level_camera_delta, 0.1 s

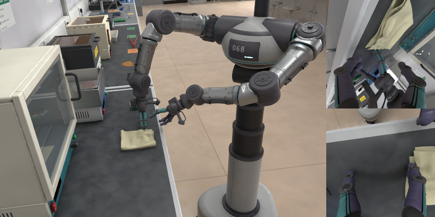R -108 558 956, 0 100 1, 8 1 -100, 83, tips 0 -50 96, 8 50 96, -8 49 97. L -52 514 894, -84 54 5, -48 -69 -55, 60, tips 0 36 96, 8 -36 97, -8 -35 97. Camera 569, -3 47 88, 100 6 0

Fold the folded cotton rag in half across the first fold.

R501499502501500500490t500501500i500493502m500498501 L499500500500500500501t500500500i500500500m500500500
